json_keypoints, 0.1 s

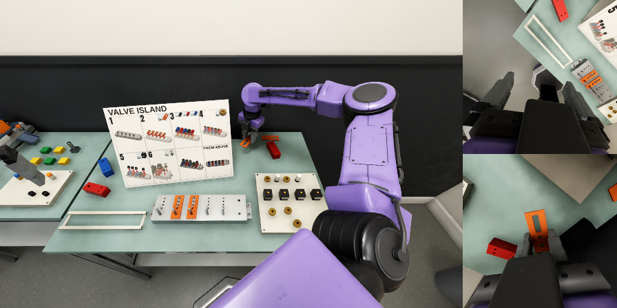R 539 -429 69, 0 0 -100, 95 30 0, 32. L 514 225 295, 0 0 -100, 0 -100 0, 94. Base. Head -34 49. Camera 115 -44 606, 55 -37 -75, -56 -83 0
{"right": {"points": [539.0, -428.8, 189.2, 514.3, -436.7, 69.2, 563.7, -420.9, 69.2]}, "left": {"points": [513.7, 224.6, 415.1, 513.7, 167.5, 295.1, 513.7, 281.5, 295.1]}, "base": [0.0, 0.0, 0.000], "head": [-0.600, 0.849]}

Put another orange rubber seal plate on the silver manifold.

{"right": {"points": [534.7, -428.3, 193.0, 511.1, -435.1, 73.0, 558.2, -421.4, 73.0]}, "left": {"points": [513.6, 224.9, 415.3, 513.6, 167.8, 295.3, 513.6, 281.8, 295.2]}, "head": [-0.597, 0.847]}
